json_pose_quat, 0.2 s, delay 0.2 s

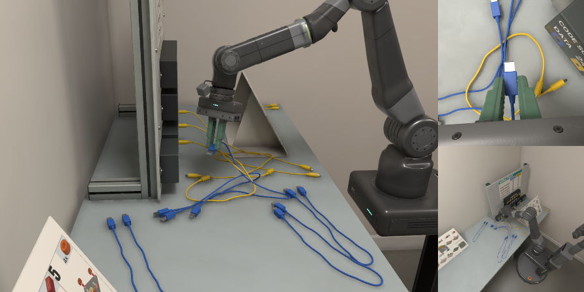R 623 18 146, 15 21 -97, 82 -58 0, 15. Base. Camera 713 1087 613, -9 -91 -40, -100 9 2
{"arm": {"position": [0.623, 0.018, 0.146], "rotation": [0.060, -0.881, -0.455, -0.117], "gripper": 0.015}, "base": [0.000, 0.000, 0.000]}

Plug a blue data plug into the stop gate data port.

{"arm": {"position": [0.620, -0.056, 0.150], "rotation": [0.032, -0.965, -0.165, -0.200], "gripper": 0.000}}
